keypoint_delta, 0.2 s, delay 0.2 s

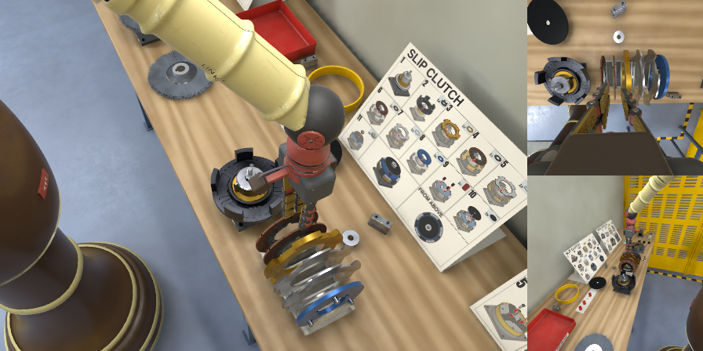R 62 735 384, 0 100 0, 47 1 -88, 23. Base. Camera 962, 0 84 54, 100 0 0

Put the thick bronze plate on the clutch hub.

R516513469499500505501500497 B500500500
